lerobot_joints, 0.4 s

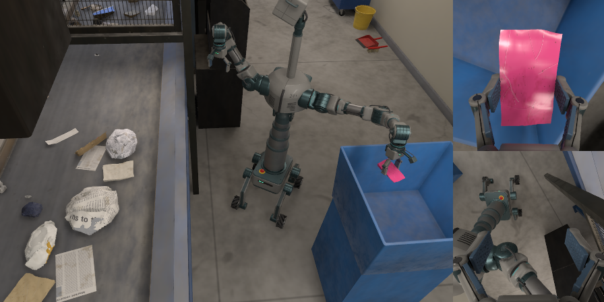R joints 9 139 33 89 -34 115 -154, 301 -336 1332, 0 0 -100, 0 -100 0, 96. L joints 150 74 -120 67 -94 107 -140, 424 666 1141, 14 15 -98, 79 -61 2, 69. Torso joints 296. Base. Camera 1790 396 2419, -63 -28 -72, -44 90 3
{"right_j1.pos": 8.9, "right_j2.pos": 139.0, "right_j3.pos": 33.0, "right_j4.pos": 89.2, "right_j5.pos": -34.3, "right_j6.pos": 115.3, "right_j7.pos": -153.6, "right_grip.pos": 100, "left_j1.pos": 149.8, "left_j2.pos": 73.8, "left_j3.pos": -120.1, "left_j4.pos": 67.0, "left_j5.pos": -93.8, "left_j6.pos": 107.3, "left_j7.pos": -140.1, "left_grip.pos": 72, "t1.pos": 295.6, "forward.pos": 0.0, "left.pos": 0.0, "turn_left.pos": 0.0}

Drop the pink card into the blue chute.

{"right_j1.pos": 8.8, "right_j2.pos": 139.1, "right_j3.pos": 33.1, "right_j4.pos": 89.1, "right_j5.pos": -34.2, "right_j6.pos": 115.2, "right_j7.pos": -153.6, "right_grip.pos": 100, "left_j1.pos": 149.6, "left_j2.pos": 73.6, "left_j3.pos": -120.2, "left_j4.pos": 66.8, "left_j5.pos": -93.8, "left_j6.pos": 107.2, "left_j7.pos": -140.3, "left_grip.pos": 62, "t1.pos": 295.6, "forward.pos": -11.1, "left.pos": -8.3, "turn_left.pos": 2.8}
